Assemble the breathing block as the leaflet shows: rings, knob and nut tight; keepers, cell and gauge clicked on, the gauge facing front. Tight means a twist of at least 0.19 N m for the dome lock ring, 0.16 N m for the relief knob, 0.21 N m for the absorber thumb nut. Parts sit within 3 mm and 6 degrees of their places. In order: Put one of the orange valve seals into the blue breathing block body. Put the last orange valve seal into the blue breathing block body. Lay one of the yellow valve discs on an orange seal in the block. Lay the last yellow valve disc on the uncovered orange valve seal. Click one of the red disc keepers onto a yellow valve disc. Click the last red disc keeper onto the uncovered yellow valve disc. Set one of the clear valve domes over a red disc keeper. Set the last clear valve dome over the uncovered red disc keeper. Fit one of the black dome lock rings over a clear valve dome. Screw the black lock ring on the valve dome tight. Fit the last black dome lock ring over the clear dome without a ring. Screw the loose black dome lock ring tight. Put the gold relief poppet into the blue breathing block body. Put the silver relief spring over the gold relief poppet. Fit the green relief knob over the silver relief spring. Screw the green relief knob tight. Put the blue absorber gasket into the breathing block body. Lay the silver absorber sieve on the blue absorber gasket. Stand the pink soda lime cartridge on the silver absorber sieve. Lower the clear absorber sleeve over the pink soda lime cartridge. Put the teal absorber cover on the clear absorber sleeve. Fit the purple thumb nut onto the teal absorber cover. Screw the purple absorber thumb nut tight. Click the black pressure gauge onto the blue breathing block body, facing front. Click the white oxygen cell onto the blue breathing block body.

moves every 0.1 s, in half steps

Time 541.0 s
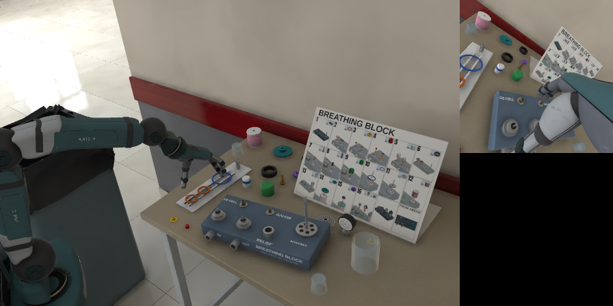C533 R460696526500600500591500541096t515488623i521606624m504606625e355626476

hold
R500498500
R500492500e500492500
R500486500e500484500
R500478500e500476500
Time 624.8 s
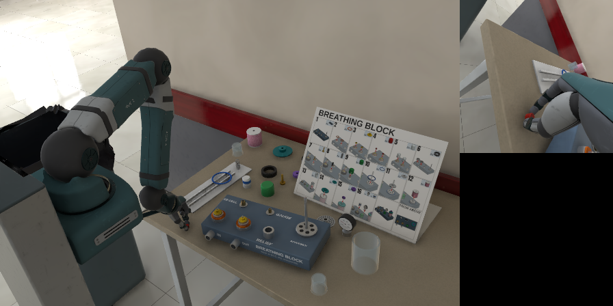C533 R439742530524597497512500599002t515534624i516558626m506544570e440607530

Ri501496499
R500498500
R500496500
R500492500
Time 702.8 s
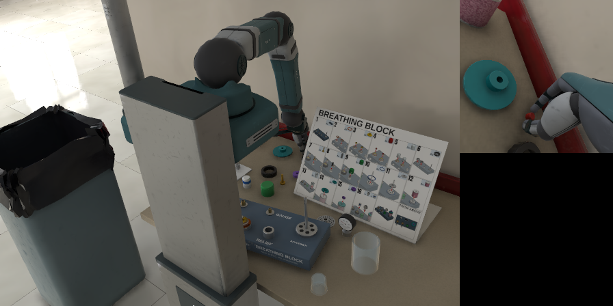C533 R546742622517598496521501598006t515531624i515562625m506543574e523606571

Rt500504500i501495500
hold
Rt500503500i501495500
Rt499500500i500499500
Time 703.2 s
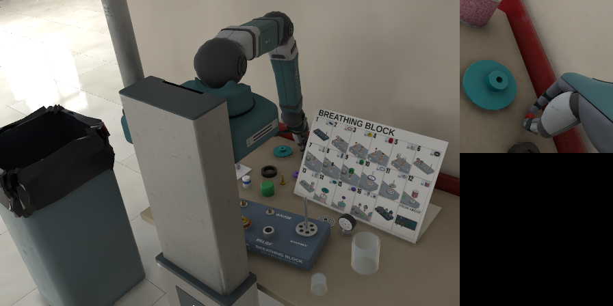C533 R546742622517598496521501598002t515533624i516559626m506543574e523606571

Rt500504499i500495498m500500499
Rt501508498i501492497m500500497
Rt501509497
Rt501510497i501492497m500500497
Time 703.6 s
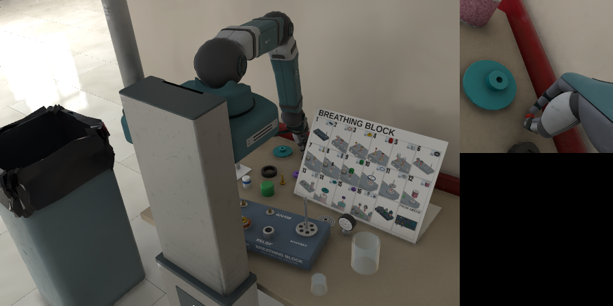C533 R546742622517598496521501598001t515534624i516557625m506543572e523606571

Rm500500497
Rt501508498m500500497
Rm500500497
R500498500
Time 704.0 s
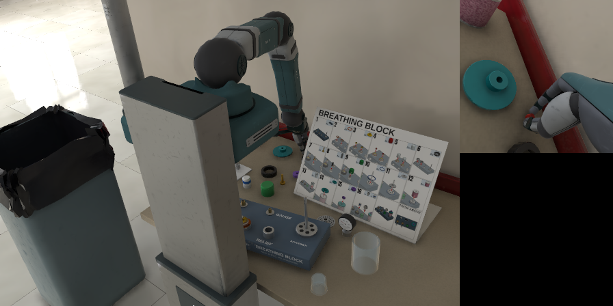C533 R546742622517598496521501598001t515534624i516557625m507543569e523606571

R500496500i501492498m500500497
R500494500
R500490500
R502486500m500500497
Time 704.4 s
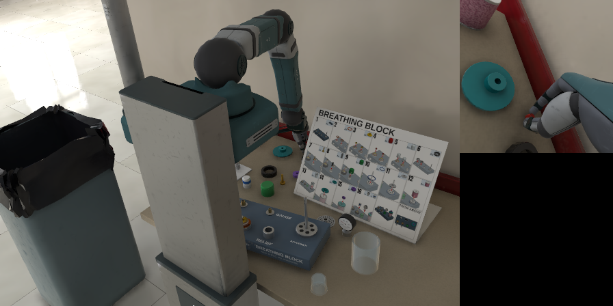C533 R546741622517598496521500598001t515535624i516557625m507543566e523604571

R500482500
R497476493
R496466489m500501498
R493454481
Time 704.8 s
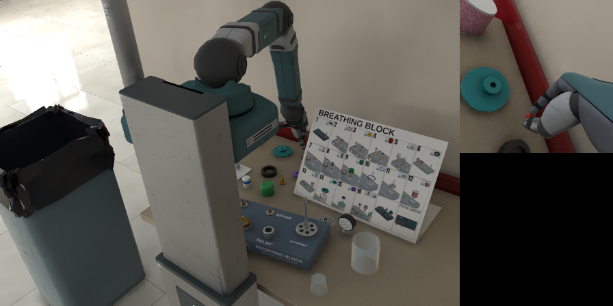C533 R545734621517598496521500598001t515535624i516557625m507544563e523599572

R490442474
R485440467
R483444463
R482448459
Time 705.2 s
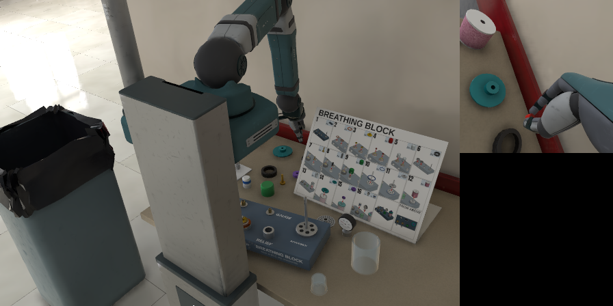C533 R542722614517598496521500598001t515535624i516557625m507545563e523585571

R481450455
R479450452
R479450452
R481450455500502502500
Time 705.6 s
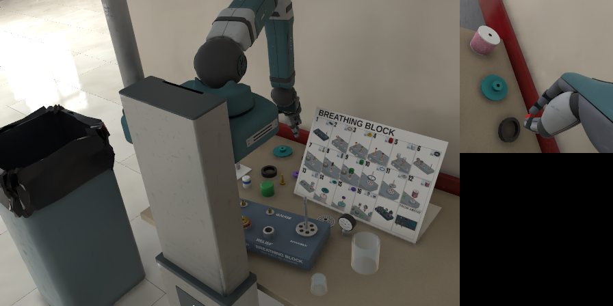C533 R538712605517598496521500598001t515535624i516557625m507545563e522572569

R481448455
R481450455
R479452454
R479452454
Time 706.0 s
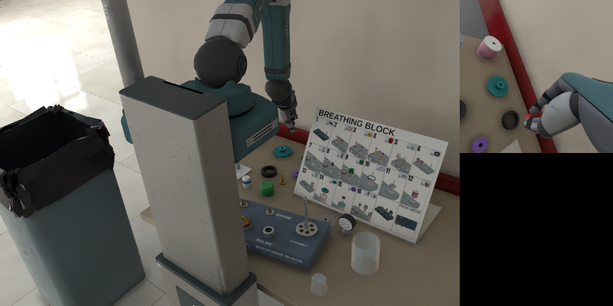C533 R533700594517598496522500598001t515535624i516557625m507545563e521561565

R481452455498500500500
R482456459
R485462465
R488472474
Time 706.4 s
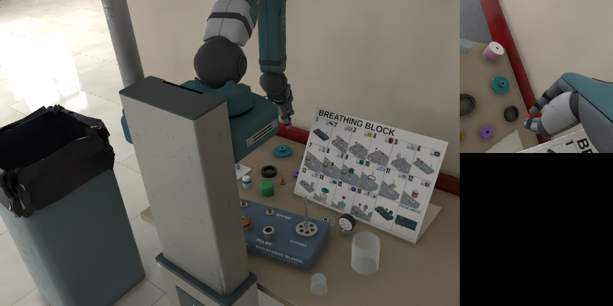C533 R530691585517598496522501598001t515535624i516557625m507545563e519551560

R493480483
R495490491
R500496498
hold
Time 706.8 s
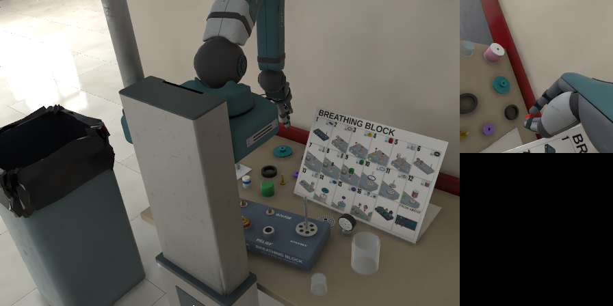C533 R529689584517598495522501598001t515535624i516557625m507545563e518548558

hold
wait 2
B499500497
B495500490
B490500478
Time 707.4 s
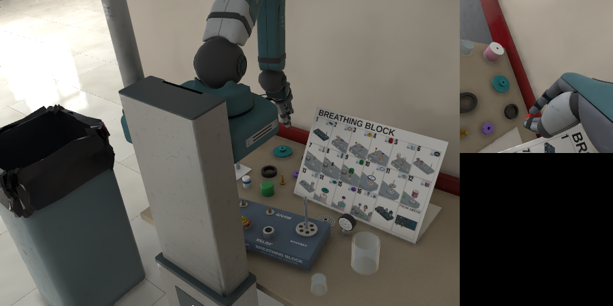C533 R530689583517598495523501597001t515535624i516557625m507545563e518548557

B485500466
B481501455
R500500498 B477501445
B473502437
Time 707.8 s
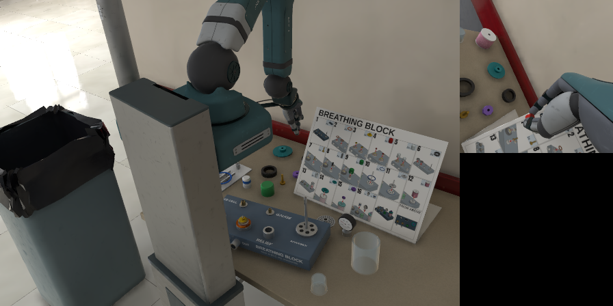C533 R537689569516598493535501594001t515535624i516557625m507545563e522548546

R500500498 B469502431
B467502426
B466502423
B465503420
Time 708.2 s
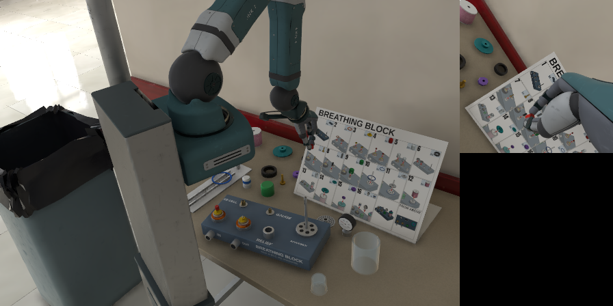C533 R543689545514598490555501584001t515535624i516557625m507545563e524549525

R500500500500502500500 B466503421
B467502424
B469502430
B470502433
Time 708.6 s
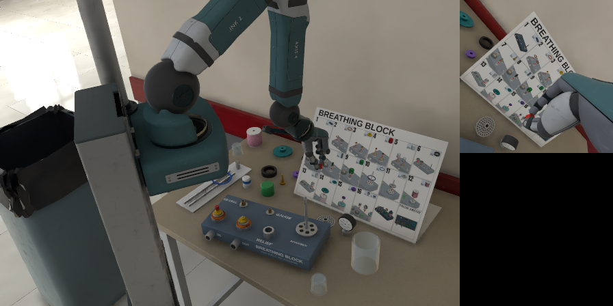C533 R545689519511599487573501569001t515535624i516557625m507545563e522549504

B474502440
B478501450
R502500500500500500500 B482501460
B487501470
